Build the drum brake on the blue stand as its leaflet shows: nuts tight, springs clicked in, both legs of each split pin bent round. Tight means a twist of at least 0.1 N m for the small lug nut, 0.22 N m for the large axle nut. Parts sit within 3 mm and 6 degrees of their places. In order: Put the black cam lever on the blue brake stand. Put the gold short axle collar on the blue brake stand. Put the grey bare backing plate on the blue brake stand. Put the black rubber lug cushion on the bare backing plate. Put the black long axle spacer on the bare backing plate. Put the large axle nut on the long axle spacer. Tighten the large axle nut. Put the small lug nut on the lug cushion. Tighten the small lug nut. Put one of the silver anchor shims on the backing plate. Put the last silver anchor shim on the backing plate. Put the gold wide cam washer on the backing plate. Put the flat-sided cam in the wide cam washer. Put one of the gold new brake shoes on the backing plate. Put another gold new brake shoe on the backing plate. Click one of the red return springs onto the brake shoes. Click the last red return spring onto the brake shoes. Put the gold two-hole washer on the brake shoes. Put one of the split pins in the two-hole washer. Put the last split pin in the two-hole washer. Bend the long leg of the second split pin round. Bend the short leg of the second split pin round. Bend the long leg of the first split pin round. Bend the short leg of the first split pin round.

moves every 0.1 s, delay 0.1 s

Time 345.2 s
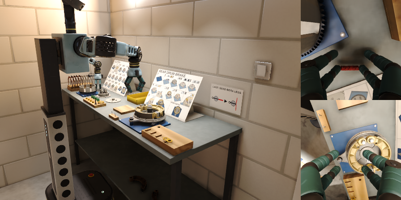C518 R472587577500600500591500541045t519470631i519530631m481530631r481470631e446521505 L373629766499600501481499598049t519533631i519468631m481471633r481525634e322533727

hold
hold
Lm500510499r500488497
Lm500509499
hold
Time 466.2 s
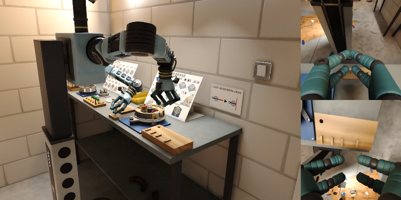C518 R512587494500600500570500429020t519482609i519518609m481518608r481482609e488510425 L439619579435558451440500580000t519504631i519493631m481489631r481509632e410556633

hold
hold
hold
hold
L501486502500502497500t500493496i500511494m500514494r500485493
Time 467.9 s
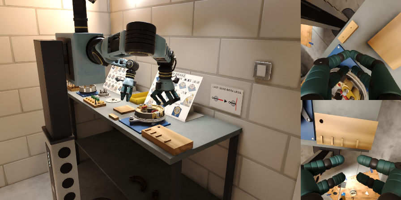C518 R512587494500600500570500429020t519482609i519518609m481518608r481482609e487510425 L457607597487594469525533591000t519504630i519493630m481489631r481509632e395543644

L521504524495527462500
L521506524495527462500
L523508522496526462500
L526513517496524463500
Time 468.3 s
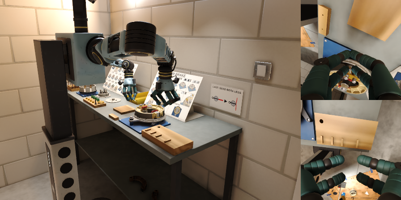C518 R512587494500600500570500429020t519482609i519518609m481518608r481482609e488510425 L465609604515592463562521576000t519504630i519493630m481489631r481509632e385543645

L528519509496522467500
L526522499497516476500
L521523491498509485500
L513516489
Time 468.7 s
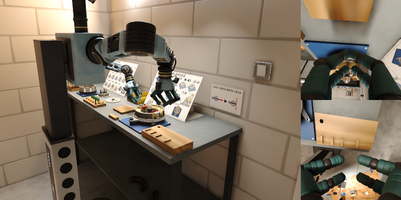C518 R512587495500600500570500429020t519482609i519518609m481518608r481482609e488510425 L474615605532583455580502561000t519504630i519493630m481489631r481509632e384548643

L506509492
hold
hold
hold
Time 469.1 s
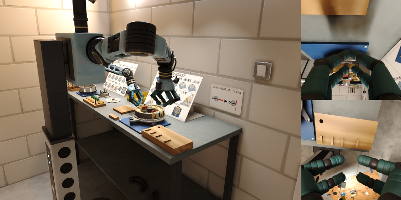C518 R512587494500600500570500429020t519482609i519518609m481518608r481482609e488510425 L476617603534582454580500560000t519504630i519493630m481489631r481509632e385550643

hold
L500497499
L502494497
L503494495
L503497494
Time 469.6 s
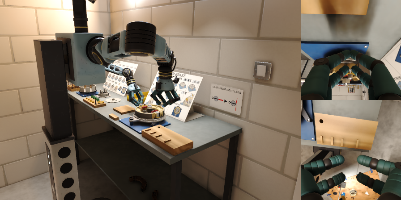C518 R512587494500600500570500429020t519482609i519518609m481518608r481482609e488510425 L477616603534582454580500560000t519504630i519493630m481489631r481509632e386549643

L502499495
hold
hold
hold
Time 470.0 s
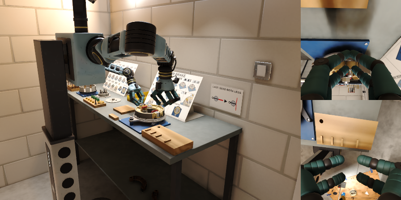C518 R512587494500600500570500429020t519482609i519518609m481518608r481482609e488510425 L478616601534582454580500560000t519504630i519493630m481489631r481509632e387550643

hold
L500499498
L501499497
L502499496
L502500495
